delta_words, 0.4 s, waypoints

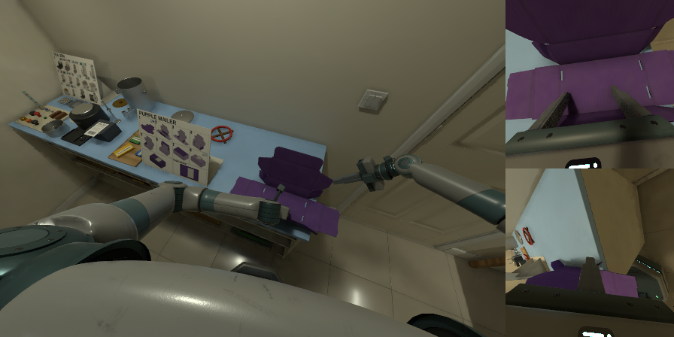R 385 665 410, -59 77 25, 49 58 -65, 0. L 100 746 330, 18 86 47, 93 0 -36, 104. Base. Head 12 54. Camera 765, 0 81 59, 100 0 0

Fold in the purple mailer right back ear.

R left 10 down 23 away 16 tipnear 1 cw 8 tipleft 2 L right 1 down 9 near 1 tipnear 1 open 1 B500500500 E499500
